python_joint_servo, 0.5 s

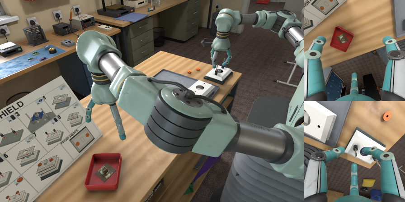R joints 108 63 -100 102 -120 116 -83, 462 -382 112, 0 0 -100, -12 -99 0, 53, tips 0 -36 147, 29 17 147, -30 17 146. L joints 121 37 -115 65 -105 118 -106, 578 328 221, 0 0 -100, 0 -100 0, 142, tips 0 82 147, 71 -41 147, -71 -41 147. Torso joints 306. Base. Camera 208 635 655, 45 -64 -62, -84 -54 -5
right.servo_j([1.884, 1.108, -1.739, 1.786, -2.089, 2.023, -1.453])
right.gripper.move(0.053)
right.move_thumb(0.000, -0.036, 0.147)
right.move_index(0.029, 0.017, 0.147)
right.move_middle(-0.030, 0.017, 0.146)
left.servo_j([2.115, 0.644, -2.009, 1.134, -1.841, 2.056, -1.848])
left.gripper.move(0.142)
left.move_thumb(0.000, 0.082, 0.147)
left.move_index(0.071, -0.041, 0.147)
left.move_middle(-0.071, -0.041, 0.147)
torso.move(0.306)
base.move(0.000, 0.000, 0.000)

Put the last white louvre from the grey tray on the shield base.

right.servo_j([1.832, 0.886, -1.648, 1.829, -2.058, 2.023, -1.163])
right.gripper.move(0.142)
right.move_thumb(0.000, -0.079, 0.147)
right.move_index(0.069, 0.041, 0.146)
right.move_middle(-0.069, 0.040, 0.147)
